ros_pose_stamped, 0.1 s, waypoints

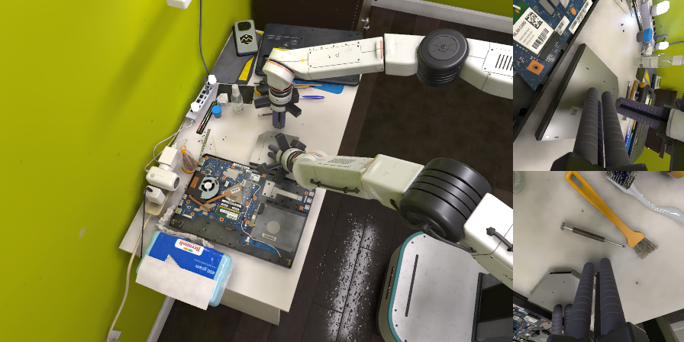R 808 -233 764, 0 7 -100, 6 -100 -7, 12. L 791 -119 778, 60 -43 -68, 55 -40 74, 10. Camera 594 423 1805, 19 -40 -90, -94 -34 -5
right_pose: {position: {x: 0.8081, y: -0.2334, z: 0.7639}, orientation: {x: -0.999, y: -0.030, z: 0.001, w: 0.036}}
right_gripper: {position: 0.0123}
left_pose: {position: {x: 0.7907, y: -0.1185, z: 0.7781}, orientation: {x: 0.816, y: 0.416, z: 0.184, w: 0.358}}
left_gripper: {position: 0.0096}

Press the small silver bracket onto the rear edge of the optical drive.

right_pose: {position: {x: 0.8088, y: -0.2353, z: 0.7600}, orientation: {x: -0.999, y: -0.030, z: 0.002, w: 0.033}}
right_gripper: {position: 0.0090}
left_pose: {position: {x: 0.7906, y: -0.1188, z: 0.7702}, orientation: {x: 0.818, y: 0.416, z: 0.181, w: 0.354}}
left_gripper: {position: 0.0094}
